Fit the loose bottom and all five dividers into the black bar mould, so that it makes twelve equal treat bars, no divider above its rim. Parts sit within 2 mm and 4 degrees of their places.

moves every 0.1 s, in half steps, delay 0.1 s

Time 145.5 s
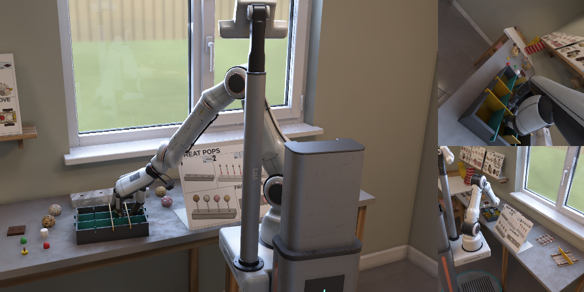C517 R418695641484596524405491469003t521554677i533577677m509579678r486561579l469560572e522561605

Ri501507501
Ri501508501m500504500r500497509l501497507
Ri501507501r500498506l502496507
R502492498i501506501l501498508
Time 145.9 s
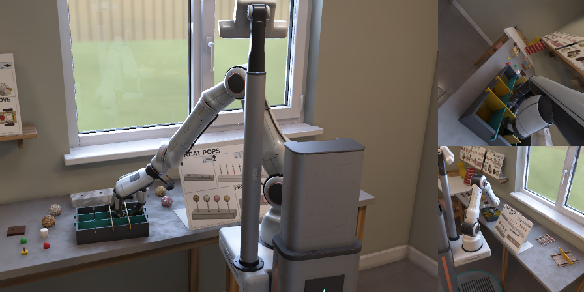C517 R418695642484596524405492469012t521550677i533582677m509583678r486558585l469557577e521561605

R502484498r500498505l501499505
R503474496i501503501l500500504
R500466498i501501501r500499504
R502446500i500497500r500500502
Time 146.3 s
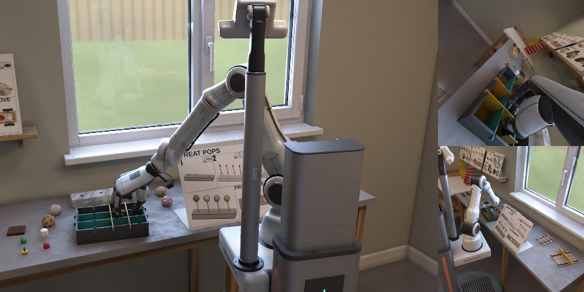C517 R418690641484596524405492469015t521550677i534588679m509584678r486556591l470555584e524559603

R506422503t500499500r500501502
R508402503498502500500r500501502
R509394505496504497500
R514388512494506497500
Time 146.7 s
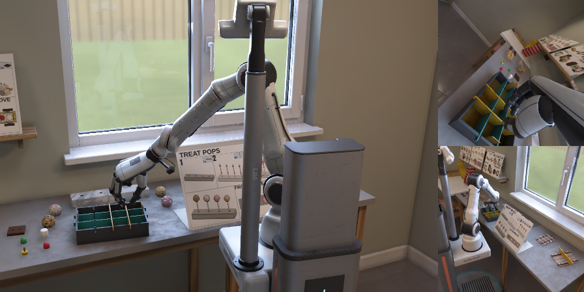C517 R419671642484596523405491470014t521549677i534584678m509584678r486557593l470555584e535555597

R521390519494508497500
R531394523494508497500
R539400522494510497500
R548410529494514497500
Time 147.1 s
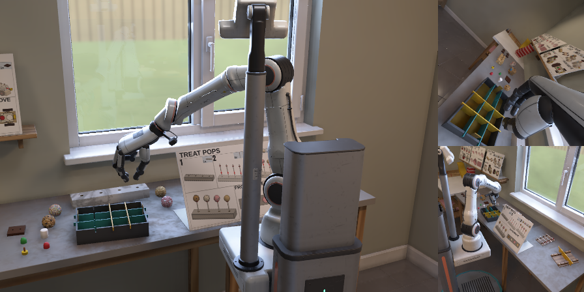C517 R424651645486597521404491475014t521549677i534584678m509584678r486557594l470555584e546552591

R557420539494516497500
R568436550494518497500
R576444560494520497500
R580454564494522497500
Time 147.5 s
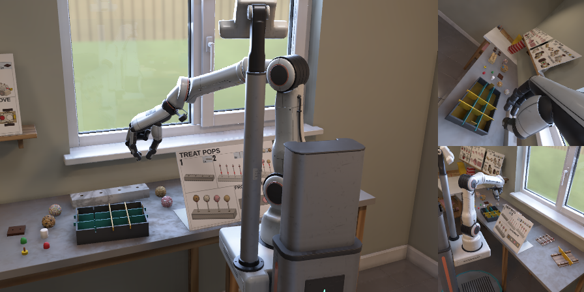C517 R437635654488598518401490488014t521549677i534584678m509584678r486557594l470555584e555551586

R581462568496522499500
R581470568498522500500
R585474569498524498500
R589480569496524497500
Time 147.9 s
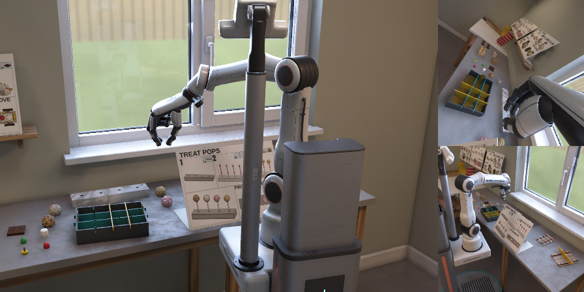C517 R455627669490598517401489505014t521549677i534584678m509584678r486557594l470555584e559551581

R595482572498522500500
R593488568498522500500
R592494566498524498500
R588498563498524498500
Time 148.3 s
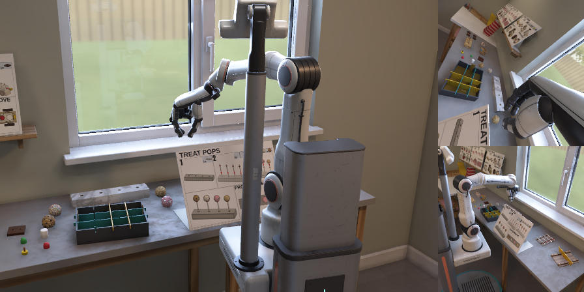C517 R477624685492598516404489524014t521549677i534584678m509584678r486557594l470555584e559551579

R590498564496522497500
R591500568496522499500
R587502569498522500500
R587500567498522498500
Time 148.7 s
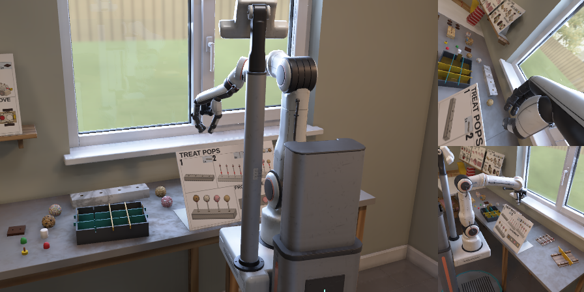C517 R493624698494599514408489538014t521549677i534584678m509584678r486557594l470555584e557551582

R592498564498522498500
R593498558498522500500
R597500558498522500500
R592500560500522500500
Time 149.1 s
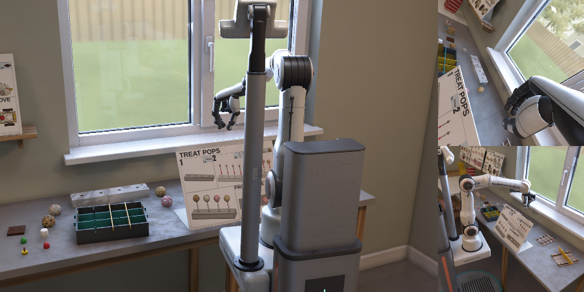C517 R513624711495599512416489553014t521549677i534584678m509584678r486557594l470555584e556551589

R588502561500522500500
R588504561498522500500
R590506564498524500500
R588508559500524498500
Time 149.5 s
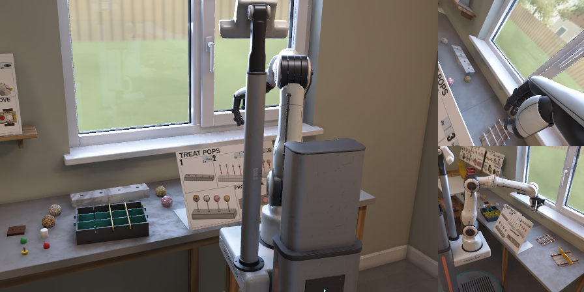C517 R535625727496599510427490568014t521549677i534584678m509584678r486557594l470555584e557552598

R589510555500524498500
R593514556500524500500
R595520556500524502500
R593530554502524500500
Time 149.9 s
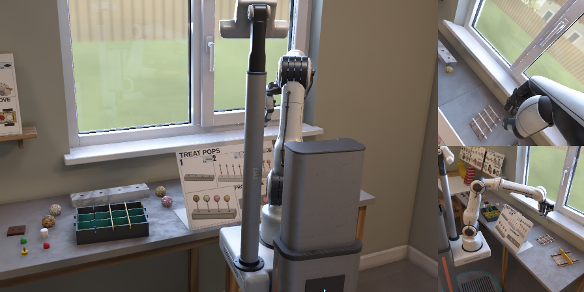C517 R552627737496599510439490578014t521549677i534584678m509584678r486557594l470555584e561555609

R590538551502522500500
R586542549500522500500
R586546547500524500500
R584550549502524500500
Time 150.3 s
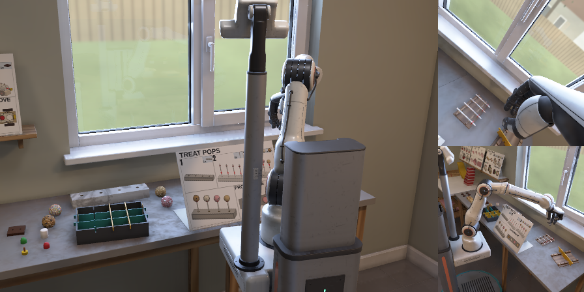C517 R574637750497600508455491589014t521549677i534584678m509584678r486557594l470555584e567559620

R580550548502522500500
R575556551502522500500
R566562550502524500500
R558572547502524498500
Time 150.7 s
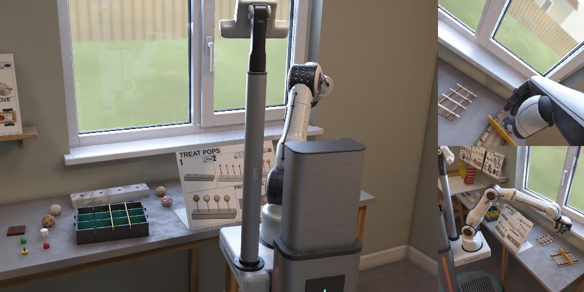C517 R591650762496600508471491595014t521549677i534584678m509584678r486557594l470555584e573566631

R554580544504522499500
R545588541504520499500
R531590535505516497500
R516588527505510497500
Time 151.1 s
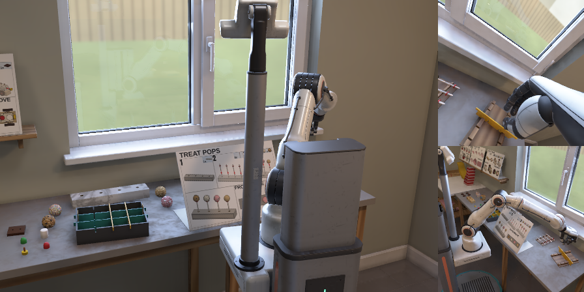C517 R600666770497600509484491598014t521549677i534584678m509584678r486557594l470555584e578575641

R501580518
R494564511
R493546507
R493524503
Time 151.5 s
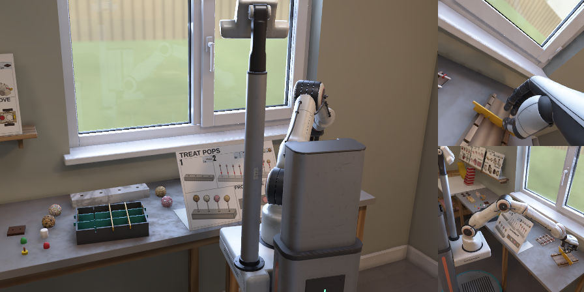C517 R601684774498599510487490599014t521549677i534584678m509584678r486557594l470555584e579581647

hold
hold
hold
hold
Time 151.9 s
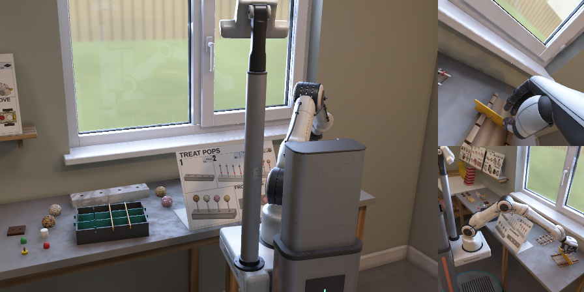C517 R601685775499599511487489599014t521549677i534584678m509584678r486557594l470555584e579581647

hold
hold
R496496497
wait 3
R500500498
R498504498
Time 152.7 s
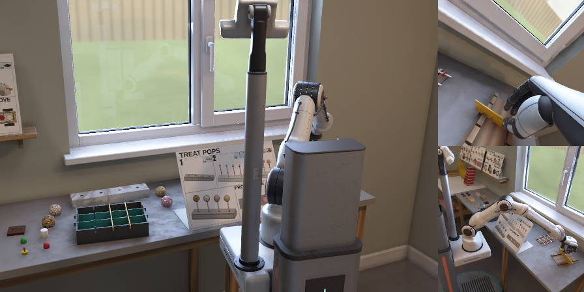C517 R600685775499599511487489599014t521549677i534584678m509584678r486557594l470555584e579581647

R498508500
R498508500
R500508498
R500508498
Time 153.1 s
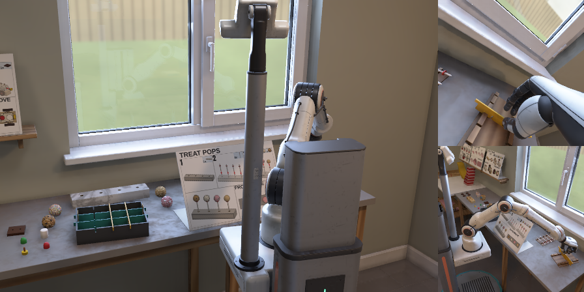C517 R600687775499599511487489599014t521549677i534584678m509584678r486557594l470555584e579582648

R500510498
R498508498
R498508498
R498508498
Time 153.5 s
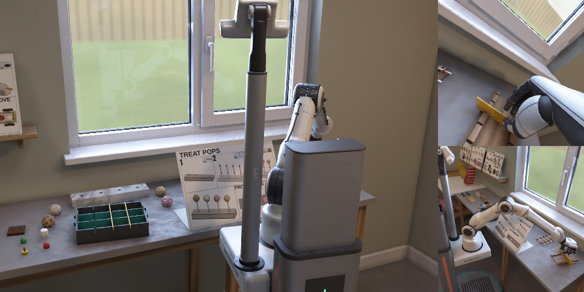C517 R600689775499599511487489599014t521549677i534584678m509584678r486557594l470555584e579583648

R496508497
R496508497
R496506497
R498506498
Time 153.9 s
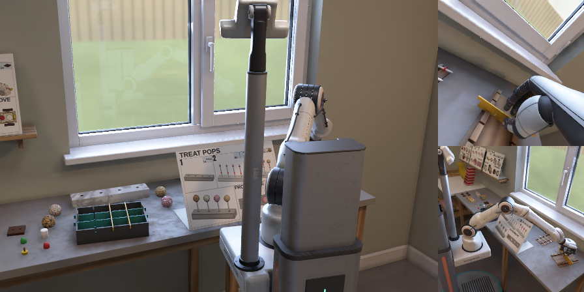C517 R600691775499599511487489599014t521549677i534584678m509584678r486557594l470555584e579583649

hold
hold
hold
Rt500505500i500494500m500495500
hold
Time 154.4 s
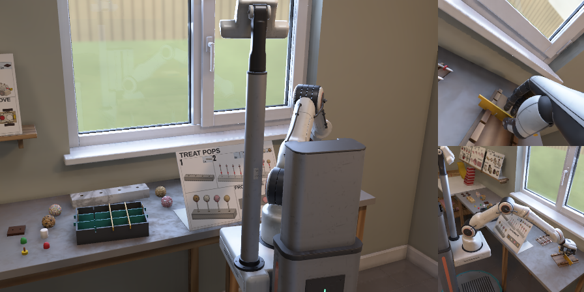C517 R600692775499599511487489599014t521549677i534584678m509584678r486557594l470555584e579583649

Rt500505500i500493500m500495500
Rt500505500i500493499m500495500
Rt500504500m500495500
Rt500500499i499498500m500499500
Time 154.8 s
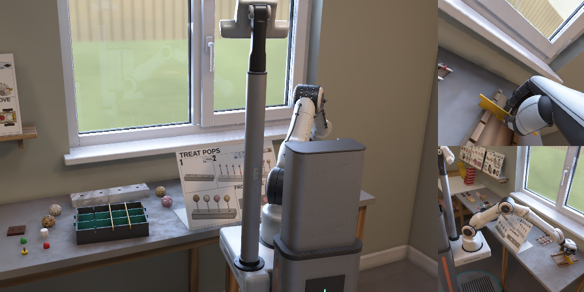C517 R600692775499599511487489599001t521554677i534576678m509577678r486557594l470555584e579583649

Rt501507497i498497498m500499498r500500499
Rt501514495i498494497m500496497r500500496l501501496
Rt502518494i498492497m500493497
Rr500500496
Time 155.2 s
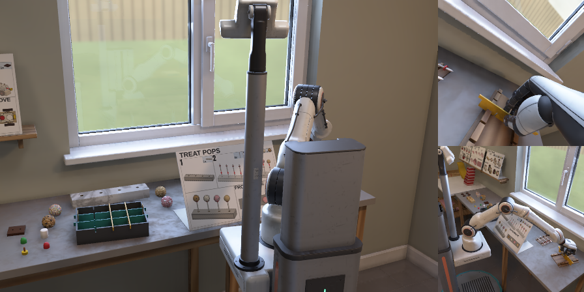C517 R600692775499599511487489599000t521556676i534576678m509576677r486557590l470556581e579583649

Ri498491497m499493497r500500496l501501497
Rr500500496l501501497
Rr500501496l500501497
Rr500501496l500501497
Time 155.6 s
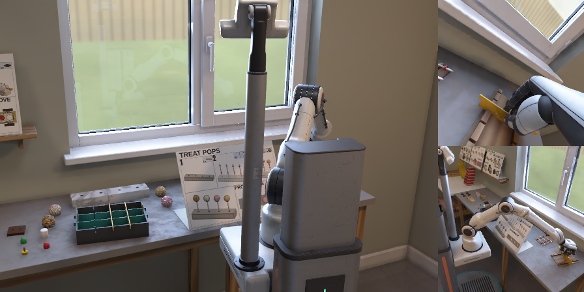C517 R600692775499599511487489599000t521556676i534575678m508576677r486557586l470557577e579583649

hold
R498494498r499501496l500501497
R498488498
R498478498r499501497l500501497
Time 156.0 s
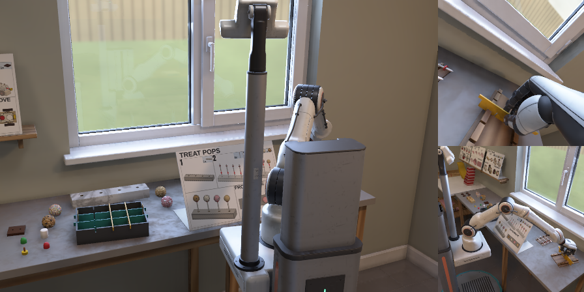C517 R600691775499599511487489599000t521556676i534575678m508576677r486558582l469559574e579583649

R499466496
R498446498r500502499
R496422499
R491406493500496500500
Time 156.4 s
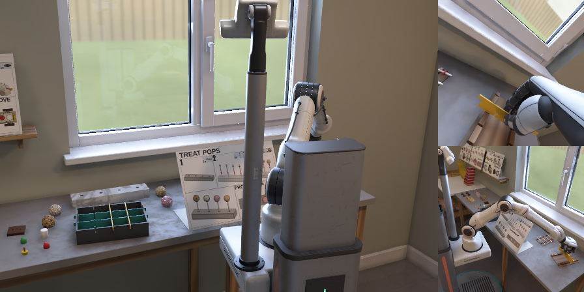C517 R600683775499599511487489599000t521556676i534575678m508576677r486559580l469559572e578579646

R486398484500492500500r500502499
R479396475500486500500
R474398472498480502500
R468398469498478502500
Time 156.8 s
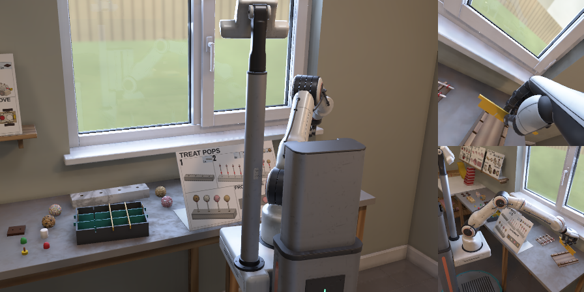C517 R595658771498599511477488597000t521556676i534575678m508576677r486561579l469559572e575571638

R463404464498476502500
R452410457498474502500
R443420447498474502500
R436430442498476502500
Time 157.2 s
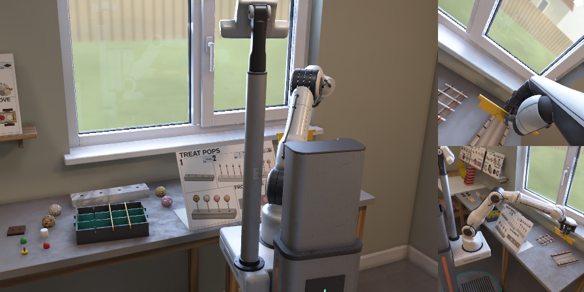C517 R585639762496599510460489591000t521556676i534575678m508576677r486561579l469559572e572565629

R431436444498476502500
R429444445498478502500
R426448441498478502500
R420452438498478502500
